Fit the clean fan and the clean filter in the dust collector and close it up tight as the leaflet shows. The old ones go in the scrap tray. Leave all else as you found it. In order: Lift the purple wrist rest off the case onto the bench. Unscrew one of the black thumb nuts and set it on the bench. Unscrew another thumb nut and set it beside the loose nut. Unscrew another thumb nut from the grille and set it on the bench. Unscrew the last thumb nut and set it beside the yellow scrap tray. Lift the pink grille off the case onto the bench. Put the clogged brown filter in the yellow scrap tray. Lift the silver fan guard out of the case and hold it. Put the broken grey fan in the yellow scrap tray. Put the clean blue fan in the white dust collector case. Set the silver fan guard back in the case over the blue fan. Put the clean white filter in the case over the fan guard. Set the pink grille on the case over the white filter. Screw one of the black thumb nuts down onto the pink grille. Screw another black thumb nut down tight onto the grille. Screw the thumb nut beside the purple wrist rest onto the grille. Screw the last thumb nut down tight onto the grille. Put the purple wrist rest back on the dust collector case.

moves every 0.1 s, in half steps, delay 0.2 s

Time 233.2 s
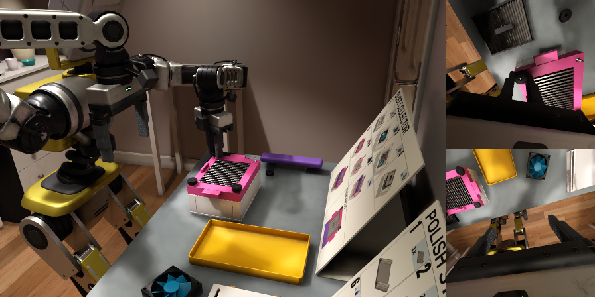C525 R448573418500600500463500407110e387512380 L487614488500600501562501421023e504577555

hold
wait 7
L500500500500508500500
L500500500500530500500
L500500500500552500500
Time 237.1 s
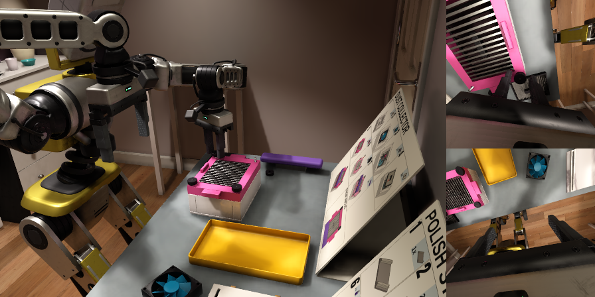C525 R448573418500600500463500407110e387512380 L487614488501600500437500578036e503577556

hold
hold
L501500498
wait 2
L500500500500500500496
hold
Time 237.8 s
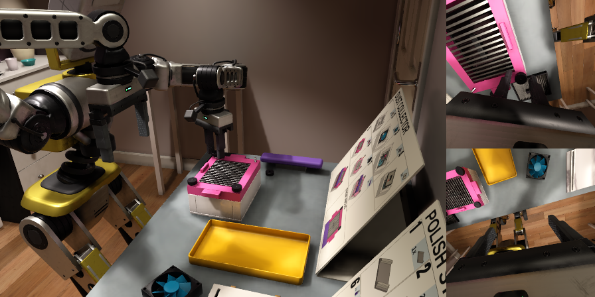C525 R448573418500600500463500407110e387512380 L488614488500600500438500579036e504577556

L500500500500500500496
L500500500500500500496
L500500500500500500496
L500500500500500500496
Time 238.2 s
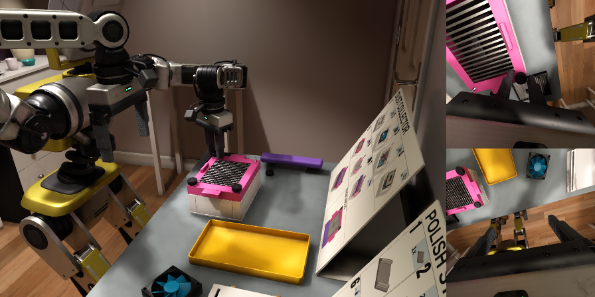C525 R448573418500600500463500407110e387512380 L488614488500600500438500579031e504577556

L500500500500500500496
L500500500500500500496
hold
L500500500500500500496
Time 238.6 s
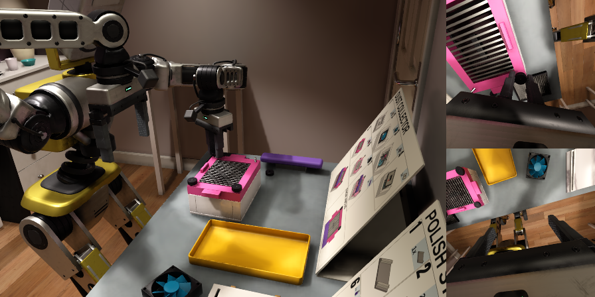C525 R448573418500600500463500407110e387512380 L487614488500600500438500579023e504577556

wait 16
L500500500500490500500
L500500500500460500500
L500500500500434500500
L500500500500422500500
L500500500500420500500
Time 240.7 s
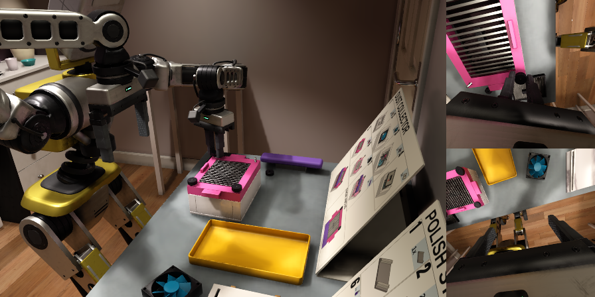C525 R448573418500600500463500407110e387512380 L487614488500600500424500565023e504577556

L500500500500422500500
L500500500500422500500
L500500500501420498500
L500500500501420498500
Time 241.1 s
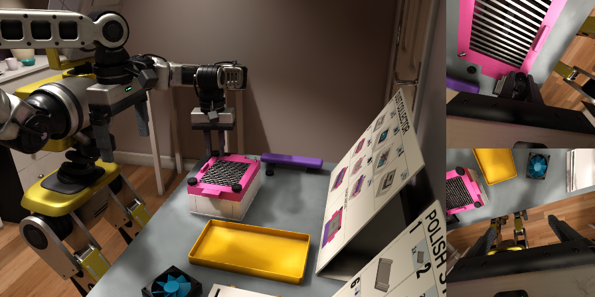C525 R448573418500600500463500407110e387512380 L488614488500600501401500511023e504577556

L500500500498422499500
L499500502498422499500
L499500502500420500500
L500500500500420500500
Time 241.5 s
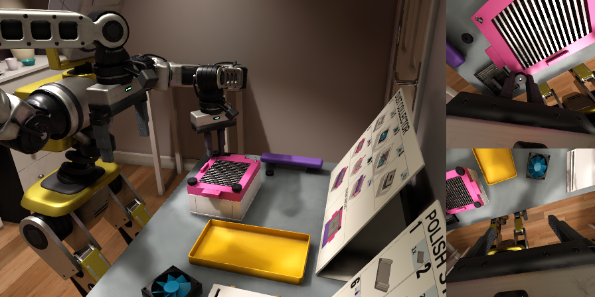C525 R448573418500600500463500407110e387512380 L488614488501600500412501453023e504578556

L500500500500422500500
L500500500501422498500
L500500500501420498500
L500500500500420500500
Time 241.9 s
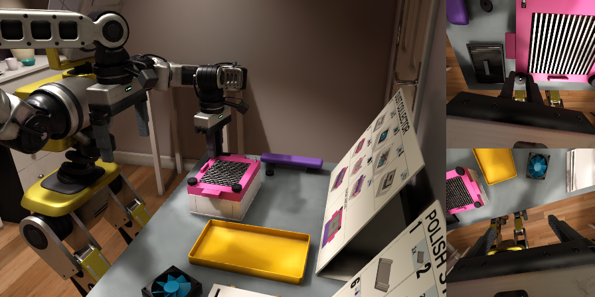C525 R448573418500600500463500407110e387512380 L487614488500600501454501411023e503578556

L500500500500422500500
L500500500500422500500
L498500499500420500500
L500500500500420500500
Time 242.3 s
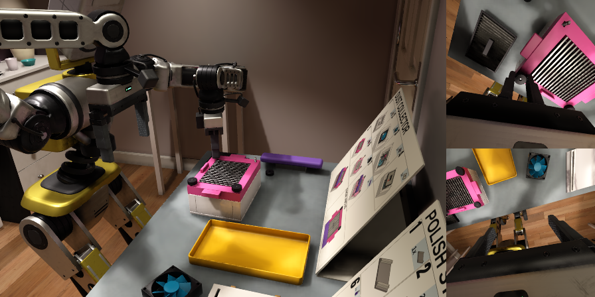C525 R448573418500600500463500407110e387512380 L488614488500600501512501401023e503579555

L500500500500432500500
L500500500500462500500
L500500500500488500500
hold
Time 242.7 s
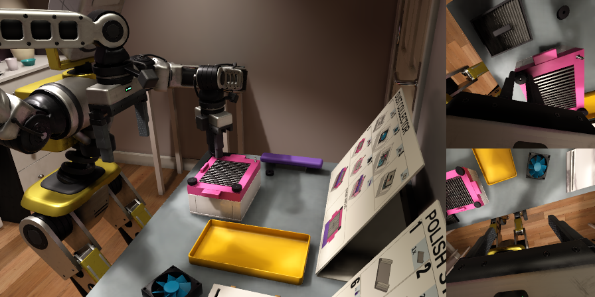C525 R448573418500600500463500407110e387512380 L488614488500600501560501420023e503579555

hold
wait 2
L500498500e501490503
hold
L500498500e502488504
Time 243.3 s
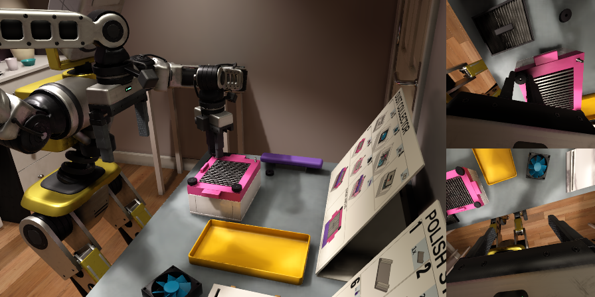C525 R448573418500600500463500407110e387512380 L488614488500600501562501421023e503579555

hold
L500498500e501488503
hold
L500498500e501488503
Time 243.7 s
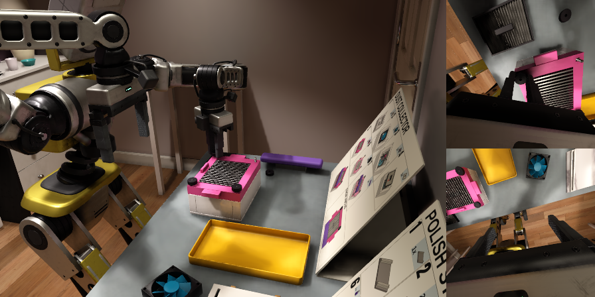C525 R448573418500600500463500407110e387513380 L488614488500600501562501421023e504577556

hold
L500498500e501486503
L500498500
hold
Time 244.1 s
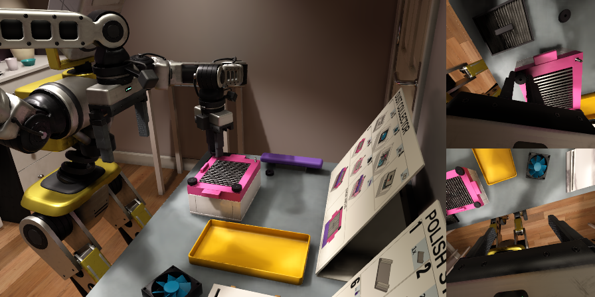C525 R448573418500600500463500407110e387512380 L488613488500600501562501421023e504575556

hold
L500498500
hold
hold
hold
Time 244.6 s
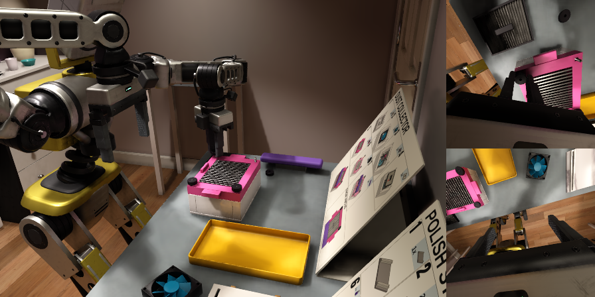C525 R448573418500600500463500407110e387512380 L488613488500600501562501421023e504573556

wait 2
L498490499e503482499
L498476499
L501464498e503460499
Re501496498 L509462500500498500500e499450506
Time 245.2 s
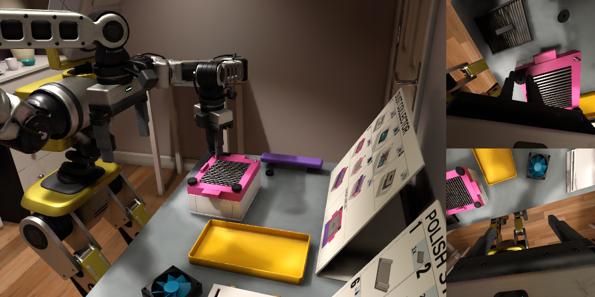C525 R449573418500600500463500407110e387512380 L487612488500600501562501421023e504572556

L528476511500486500500e493458521
L545492521500474500500
L557500525500468500500
L562506524498466499500
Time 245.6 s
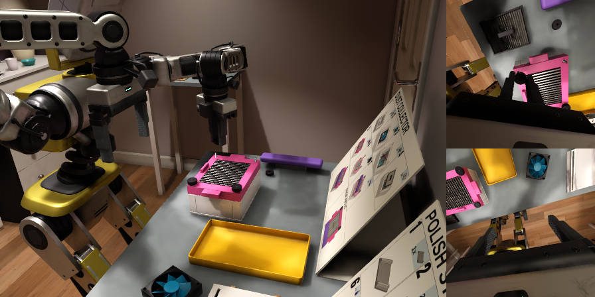C525 R448573418500600500463500407110e387512380 L491605490500600501567501426023e504563558

L564510525498466499500
L562508524500468500500
L558512524500470500500
L550520521499472497500
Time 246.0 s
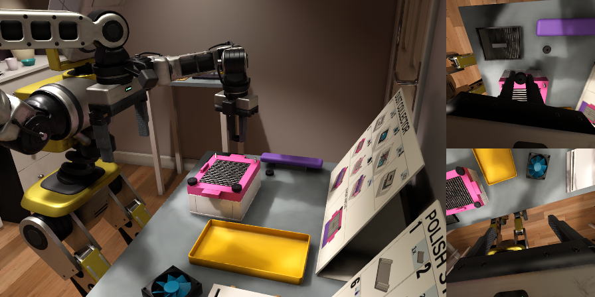C525 R448573418500600500463500407110e387513380 L505606495499600500583501445023e501564565

L531538518499482497500
L514556512
L503570506
L499572502500500500500
